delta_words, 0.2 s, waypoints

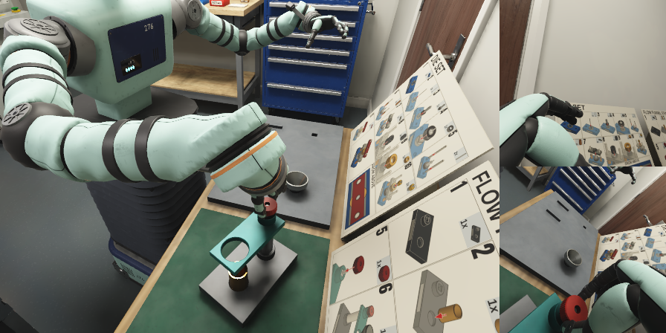R 26 341 319, -1 100 0, 52 1 85, 14, tips 12 21 104, 13 58 105, 6 36 59. L 210 241 857, -20 39 -90, -83 42 37, 81, tips 13 10 103, 18 -89 104, 3 -89 105. Camera 492, -1 63 77, 100 1 0

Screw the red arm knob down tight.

R left 2 cw 27 close 14t502510498i501491498m500500497 L left 1 up 1 tipaway 0
